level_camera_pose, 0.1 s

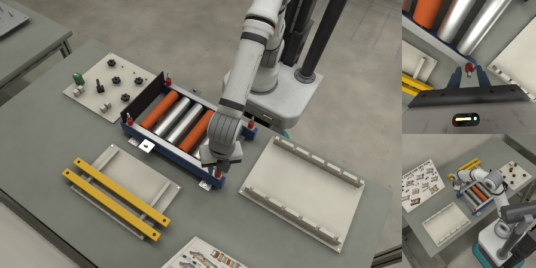R 70 798 392, 1 100 0, 99 -1 15, 36. Base. Camera 1722, 2 84 55, 100 -2 0
R517700348501600500599499515036 B500500500

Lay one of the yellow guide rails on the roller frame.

R517692348501600500599499516036
